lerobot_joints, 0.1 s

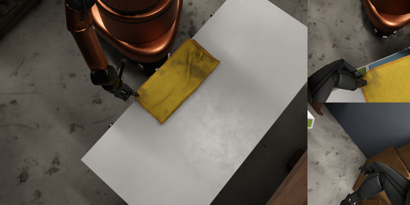R joints -9 47 -19 134 4 -38 -10, 427 -169 709, -1 0 -100, 100 0 -1, 81, tips 13 -10 103, 18 89 104, 3 90 105, -11 90 102. L joints -5 105 -54 72 -129 -25 81, 388 348 464, -37 73 -58, -27 51 81, 0, tips 12 -30 106, 14 -42 105, 6 -36 62, -8 -34 56. Torso joints 15. Camera 595 685 1678, -18 -20 -96, -66 75 -3
{"right_j1.pos": -8.8, "right_j2.pos": 47.5, "right_j3.pos": -18.6, "right_j4.pos": 133.5, "right_j5.pos": 4.1, "right_j6.pos": -37.6, "right_j7.pos": -10.2, "right_grip.pos": 100, "right_thumb_x.pos": 12.6, "right_thumb_y.pos": -10.3, "right_thumb_z.pos": 103.3, "right_index_x.pos": 17.7, "right_index_y.pos": 89.0, "right_index_z.pos": 104.3, "right_middle_x.pos": 3.3, "right_middle_y.pos": 89.6, "right_middle_z.pos": 105.3, "right_ring_x.pos": -10.5, "right_ring_y.pos": 89.9, "right_ring_z.pos": 102.2, "left_j1.pos": -5.4, "left_j2.pos": 104.6, "left_j3.pos": -53.9, "left_j4.pos": 71.9, "left_j5.pos": -129.1, "left_j6.pos": -25.5, "left_j7.pos": 81.5, "left_grip.pos": 0, "left_thumb_x.pos": 12.4, "left_thumb_y.pos": -29.9, "left_thumb_z.pos": 105.6, "left_index_x.pos": 14.2, "left_index_y.pos": -42.4, "left_index_z.pos": 105.3, "left_middle_x.pos": 5.6, "left_middle_y.pos": -36.5, "left_middle_z.pos": 61.9, "left_ring_x.pos": -8.0, "left_ring_y.pos": -33.7, "left_ring_z.pos": 55.9, "t1.pos": 14.7}

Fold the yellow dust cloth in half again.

{"right_j1.pos": -8.8, "right_j2.pos": 47.5, "right_j3.pos": -18.6, "right_j4.pos": 133.5, "right_j5.pos": 4.1, "right_j6.pos": -37.6, "right_j7.pos": -10.2, "right_grip.pos": 100, "right_thumb_x.pos": 12.5, "right_thumb_y.pos": -10.3, "right_thumb_z.pos": 103.3, "right_index_x.pos": 17.8, "right_index_y.pos": 89.0, "right_index_z.pos": 104.3, "right_middle_x.pos": 3.3, "right_middle_y.pos": 89.6, "right_middle_z.pos": 105.3, "right_ring_x.pos": -10.6, "right_ring_y.pos": 89.9, "right_ring_z.pos": 102.2, "left_j1.pos": -5.4, "left_j2.pos": 105.1, "left_j3.pos": -54.1, "left_j4.pos": 71.4, "left_j5.pos": -129.0, "left_j6.pos": -25.6, "left_j7.pos": 81.8, "left_grip.pos": 0, "left_thumb_x.pos": 12.9, "left_thumb_y.pos": -37.9, "left_thumb_z.pos": 103.6, "left_index_x.pos": 14.9, "left_index_y.pos": -38.5, "left_index_z.pos": 104.4, "left_middle_x.pos": 5.6, "left_middle_y.pos": -36.5, "left_middle_z.pos": 61.9, "left_ring_x.pos": -8.1, "left_ring_y.pos": -34.1, "left_ring_z.pos": 55.6, "t1.pos": 14.7}
